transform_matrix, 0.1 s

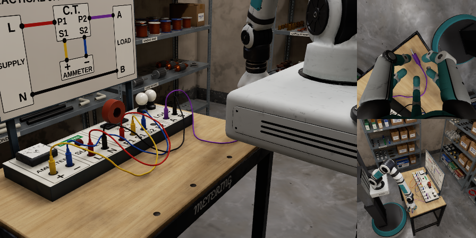R 379 -285 859, 0 -9 -100, -8 99 -9, 49, tips 0 -33 147, 31 -10 146, 19 27 146, -19 26 146, -31 -10 146. Base. Camera -137 677 1267, 61 -71 -36, -76 -65 -1
matrix: -0.997 -0.082 0.002 0.379 -0.082 0.992 -0.094 -0.285 0.005 -0.093 -0.996 0.859; gripper: 0.049; thumb: 0.000 -0.033 0.147; index: 0.031 -0.010 0.146; middle: 0.019 0.027 0.146; ring: -0.019 0.026 0.146; little: -0.031 -0.010 0.146
base: 0.000 0.000 0.000

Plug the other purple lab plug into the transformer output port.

matrix: -0.998 -0.065 0.004 0.379 -0.065 0.994 -0.091 -0.284 0.002 -0.091 -0.996 0.856
